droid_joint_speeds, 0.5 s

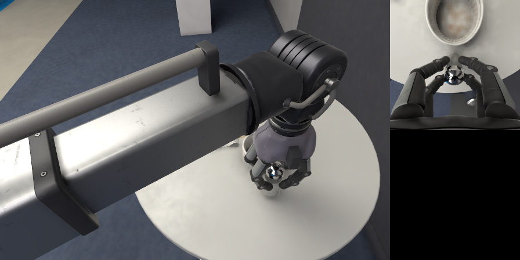R joints -31 160 157 0 -90 26, 736 405 62, 0 0 -100, 100 8 0, 15, tips 19 -17 146, 18 14 146, -18 12 146, -18 -15 146. Torso joints 728. Camera 629 147 492, -9 67 -74, 99 2 -10

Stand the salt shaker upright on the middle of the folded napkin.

[0.00, 0.000, 0.000, 0.00, 0.00, 0.00, 1.00, 0.000, 0.000, 0.000, 0.000, 0.000, 0.000, 0.000, 0.000, 0.000, 0.000, 0.000, 0.000, 0.101]
